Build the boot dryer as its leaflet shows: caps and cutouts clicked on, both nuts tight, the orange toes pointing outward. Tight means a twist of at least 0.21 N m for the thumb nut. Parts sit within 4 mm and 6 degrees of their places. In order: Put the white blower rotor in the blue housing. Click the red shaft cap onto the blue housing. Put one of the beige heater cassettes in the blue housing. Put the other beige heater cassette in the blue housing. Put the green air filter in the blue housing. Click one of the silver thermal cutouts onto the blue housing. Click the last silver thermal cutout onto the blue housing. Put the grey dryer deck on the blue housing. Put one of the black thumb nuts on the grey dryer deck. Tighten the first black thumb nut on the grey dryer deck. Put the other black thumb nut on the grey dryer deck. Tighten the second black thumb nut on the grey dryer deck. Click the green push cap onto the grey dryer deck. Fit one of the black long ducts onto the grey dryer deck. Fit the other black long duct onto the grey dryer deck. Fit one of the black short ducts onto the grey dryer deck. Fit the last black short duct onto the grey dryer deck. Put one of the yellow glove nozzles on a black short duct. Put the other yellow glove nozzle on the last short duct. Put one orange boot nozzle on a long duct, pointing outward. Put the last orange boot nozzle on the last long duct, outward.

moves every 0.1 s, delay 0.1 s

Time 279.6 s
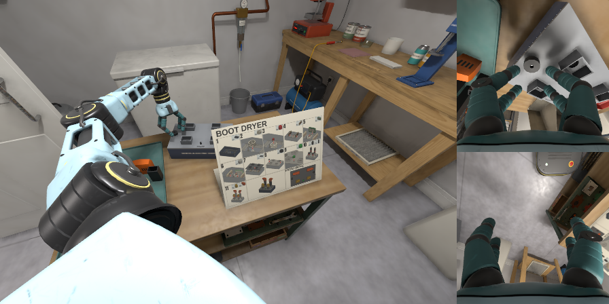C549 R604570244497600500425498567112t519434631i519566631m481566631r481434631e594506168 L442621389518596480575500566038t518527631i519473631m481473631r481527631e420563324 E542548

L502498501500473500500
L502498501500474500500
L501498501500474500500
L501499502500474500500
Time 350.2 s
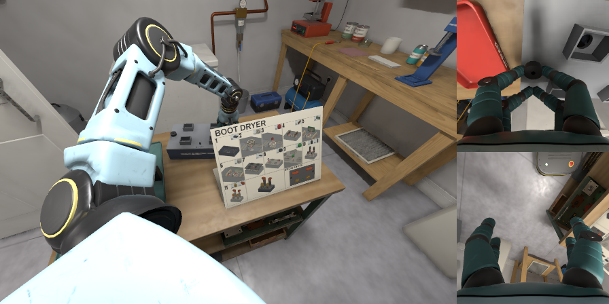C549 R604570244497600500425498567112t519434631i519566631m481566631r481434631e594506169 L500624396495597526401499488020t519519630i519482630m481495626r481506627e462528334 E542548

L503501500500526500500
L503501500500526500500
L503501499500526500500
L502501499500526500500
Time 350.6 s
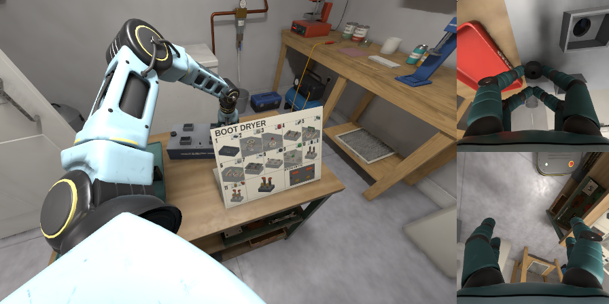C549 R604570244497600500425498567112t519434631i519566631m481566631r481434631e594506169 L501624397503597526401499514020t519519630i519482631m481495627r481506627e457529334 E542548

L502501499500526500500
L502501498500526500500
L502501498501526500500
L502501498501526500500
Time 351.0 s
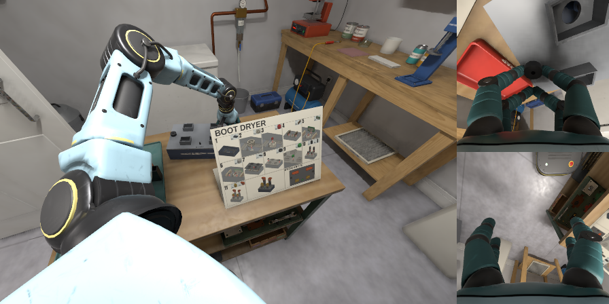C549 R604570244497600500425498567112t519434631i519566631m481566631r481434631e594506169 L502624396510597524409499541020t519519630i519482631m481495627r481506627e453531335 E542548

L502501498500526499500
L502501498500526500500
L501501498500526500500
L501501497500527500500
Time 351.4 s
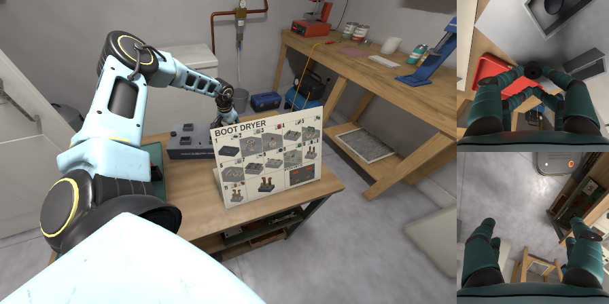C549 R604570244497600500425498567112t519434631i519566631m481566631r481434631e594506169 L503624395516597520423499564020t519518630i519482631m481495627r481506627e449533335 E542548

L501501497500526499500
L500501497500527499500e496507501
L500501497501526499500e499505501
L500501497501526500500e503503501
